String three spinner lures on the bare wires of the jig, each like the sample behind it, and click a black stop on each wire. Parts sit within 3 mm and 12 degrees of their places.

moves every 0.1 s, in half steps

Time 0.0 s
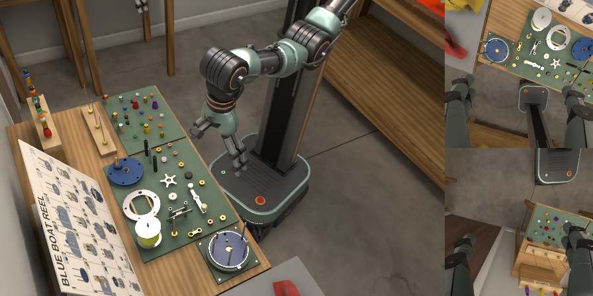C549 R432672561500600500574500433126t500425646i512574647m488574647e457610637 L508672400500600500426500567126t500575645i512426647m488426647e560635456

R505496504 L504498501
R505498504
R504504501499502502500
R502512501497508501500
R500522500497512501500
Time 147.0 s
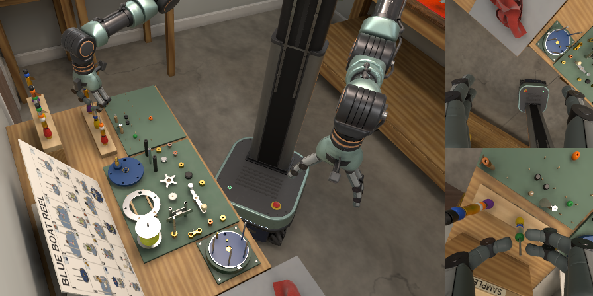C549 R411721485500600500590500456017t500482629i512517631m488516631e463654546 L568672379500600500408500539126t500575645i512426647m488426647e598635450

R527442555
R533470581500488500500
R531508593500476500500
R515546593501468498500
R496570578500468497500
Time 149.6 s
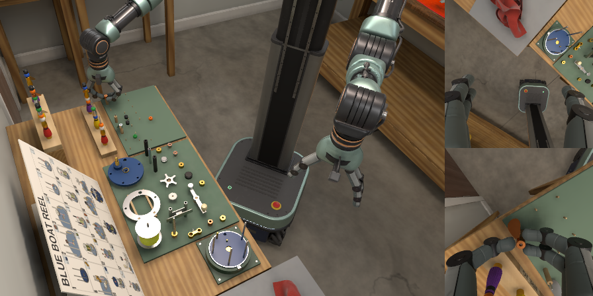C549 R412744517500600500600500501008t500487629i512512631m488512631e465656570 L568672379500600500408500539126t500575645i512426647m488426647e598635450

Ri500495500m500495500
Rt500503500i500495500m500495500
Rt500503500i500495500m500495500
Rt500500499i500499499m500499499
Rt500501498i500498498m500499498
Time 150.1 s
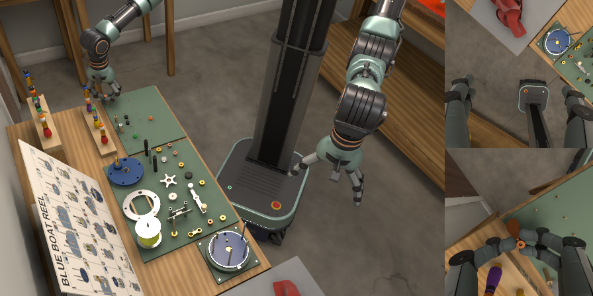C549 R412744517500600500600500501002t500489630i512508631m488507631e465656570 L568672379500600500408500539126t500575645i512426647m488426647e598635450

Rt500502498
Rt500503498i500497498m500498499
Rt500503499
hold
hold
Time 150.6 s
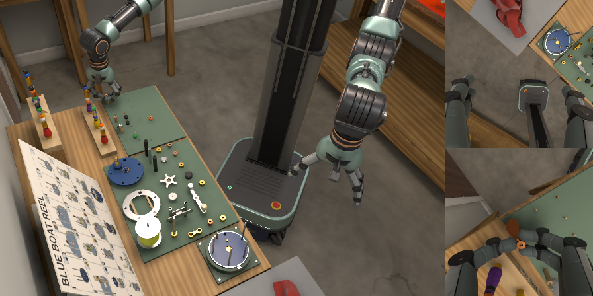C549 R412744517500600500600500501001t500489629i512508630m488507630e465656570 L568672379500600500408500539126t500575645i512426647m488426647e598635450

R502472501m500498499
R502442501
R502412501
R505398497
R511400472
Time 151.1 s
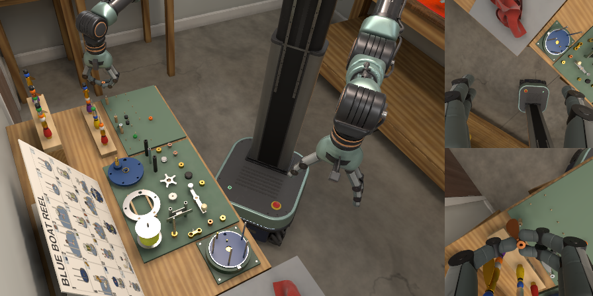C549 R412726516499600500600501501001t500490629i512508630m488507630e460649578 L568672379500600500408500539126t500575645i512426647m488426647e598635450

R517412444
R522438413
R519462399
R503478399
R486488406
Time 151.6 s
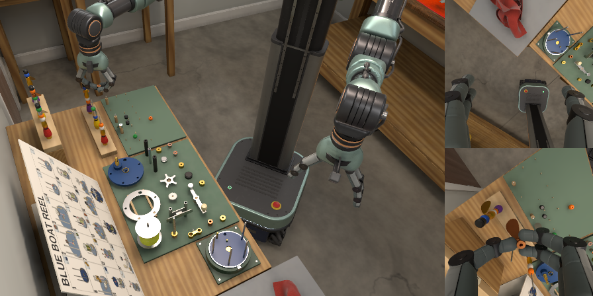C549 R415714493500600500600500501001t500490629i512508630m488507630e461653561 L568672379500600500408500539126t500575645i512426647m488426647e598635450

R480496432
R478500455
R487502481499500502500
R497500495
hold
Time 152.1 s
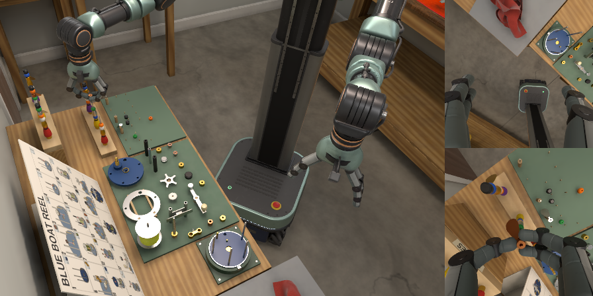C549 R411714484500600500600500501001t500490629i512508630m488507630e462652546 L568672379500600500408500539126t500575645i512426647m488426647e598635450

hold
hold
hold
R503500503
R504502501
R504504501
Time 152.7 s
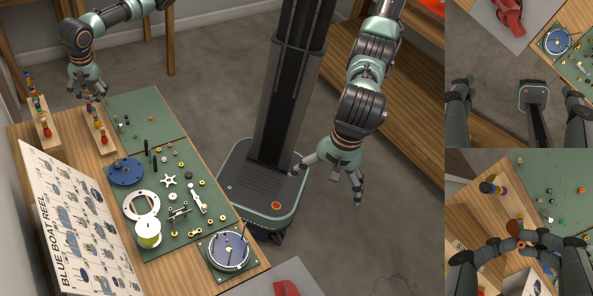C549 R411715484500600500600500501001t500490629i512508630m488507630e462653546 L568672379500600500408500539126t500575645i512426647m488426647e598635450

R502504501
R502506501
R503506500
R503504503
R503500503
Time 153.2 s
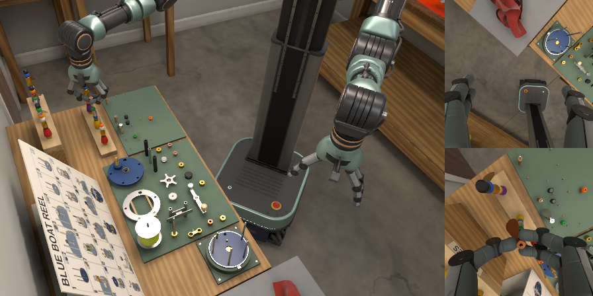C549 R411717484500600500600500501001t500490629i512508630m488507630e462653545 L568672379500600500408500539126t500575645i512426647m488426647e598635450

hold
hold
R502512501
R503528500
R504530501
R504522501t500502499i500498499
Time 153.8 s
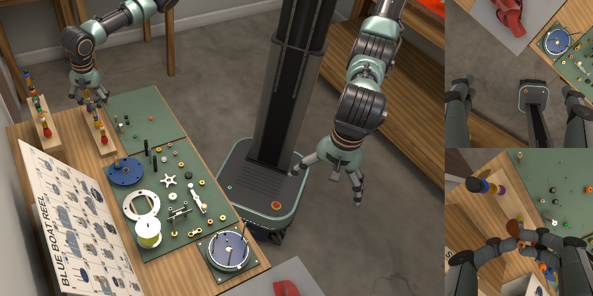C549 R411722484500600500600500501001t500490629i512508630m488507630e463653543 L568672379500600500408500539126t500575645i512426647m488426647e598635450

R503510503t500501500i500499500m500499500
R502502501t500499500i500501500m500501500
Rt500498500i500502500m500502500
Rt500496500i500504500m500504500
Rt500495500i500505500m500505500
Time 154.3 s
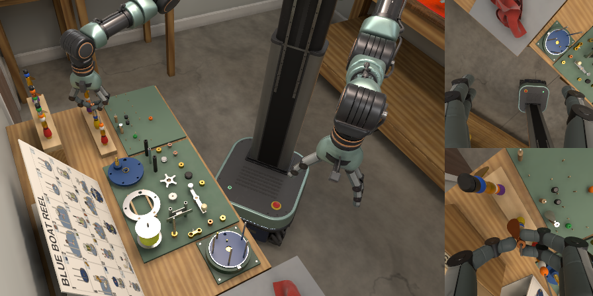C549 R411724484500600500600500501005t500488629i512510631m488508630e464653543 L568672379500600500408500539126t500575645i512426647m488426647e598635450

Rt500495500i500508500m500509500
Ri500505500m500507500
hold
hold
hold
hold
